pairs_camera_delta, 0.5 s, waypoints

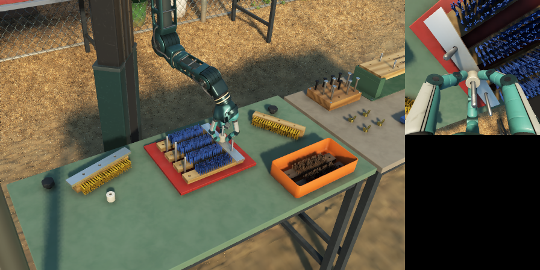R 76 6 1613, -6 78 62, -88 -33 34, 24, tips 0 -20 151, 18 10 151, -18 10 151. Base. Camera 1044, 4 -79 -61

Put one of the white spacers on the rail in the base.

position x=+0 y=+1 z=+1 rotation rx=-0.1 ry=+0.1 rz=-0.1 grip=+7 thumb thumb_x=+0 thumb_y=-3 thumb_z=+0 index index_x=+3 index_y=+2 index_z=+0 middle middle_x=-3 middle_y=+1 middle_z=+0 | base forward=+0 left=+0 turn_left=+0.0
